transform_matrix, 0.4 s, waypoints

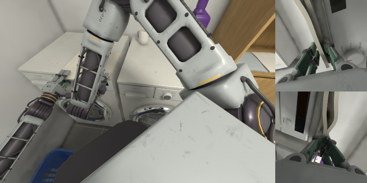R 536 -158 24, 69 -69 -20, 15 -13 98, 5. L 693 3 11, 71 -70 6, 4 -4 -100, 22. Camera 86 -45 422, 50 -38 -78, -61 -79 0
right matrix: 0.705 0.147 0.693 0.536 0.709 -0.134 -0.692 -0.158 -0.009 0.980 -0.199 0.024; gripper: 0.005
left matrix: -0.706 0.043 0.707 0.693 -0.708 -0.038 -0.705 0.003 -0.003 -0.998 0.057 0.011; gripper: 0.022

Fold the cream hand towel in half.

right matrix: 0.705 0.119 0.699 0.533 0.709 -0.110 -0.697 -0.154 -0.006 0.987 -0.162 0.023; gripper: 0.026
